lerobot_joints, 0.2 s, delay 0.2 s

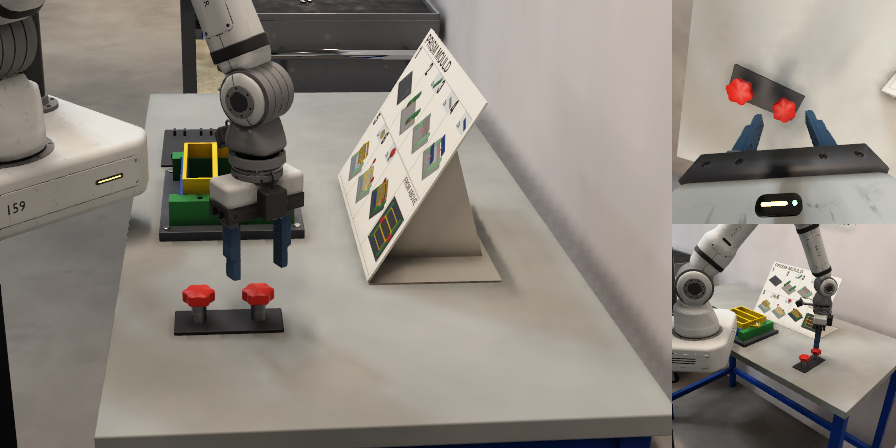R joints -13 33 122 1 25 -156, 489 102 86, -1 1 -100, 21 98 0, 60. Torso joints 606. Base. Camera 1418 -801 693, -61 69 -39, 74 67 2
{"j1.pos": -13.1, "j2.pos": 33.5, "j3.pos": 121.6, "j4.pos": 1.0, "j5.pos": 25.5, "j6.pos": -155.8, "grip.pos": 54, "t1.pos": 605.6, "forward.pos": 0.0, "left.pos": 0.0, "turn_left.pos": 0.0}

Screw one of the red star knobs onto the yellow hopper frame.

{"j1.pos": -13.1, "j2.pos": 38.9, "j3.pos": 120.9, "j4.pos": 1.2, "j5.pos": 20.7, "j6.pos": -156.1, "grip.pos": 46, "t1.pos": 605.6, "forward.pos": 0.0, "left.pos": 0.0, "turn_left.pos": 0.0}
